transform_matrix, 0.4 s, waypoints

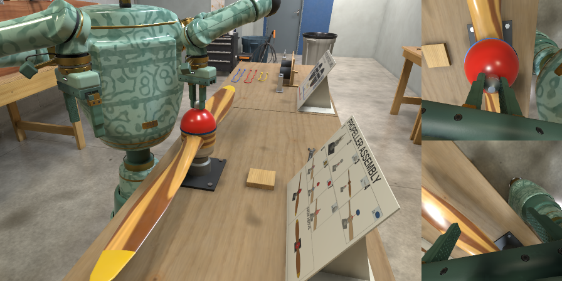R 391 -260 1168, 0 0 -100, -98 -18 0, 110. L 305 99 1115, 0 0 -100, -93 -36 0, 23. Base. Camera 1057 -399 1433, -72 53 -44, 59 81 0
right matrix: 0.182 -0.983 0.003 0.391 -0.983 -0.182 -0.001 -0.260 0.001 -0.003 -1.000 1.168; gripper: 0.110
left matrix: 0.364 -0.932 0.000 0.305 -0.932 -0.364 0.003 0.099 -0.003 -0.001 -1.000 1.115; gripper: 0.023
base: 0.000 0.000 0.000

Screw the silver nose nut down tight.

right matrix: 0.182 -0.983 0.003 0.391 -0.983 -0.182 0.000 -0.261 0.001 -0.003 -1.000 1.168
left matrix: -0.587 -0.810 0.001 0.305 -0.810 0.587 0.002 0.099 -0.003 0.000 -1.000 1.116; gripper: 0.013
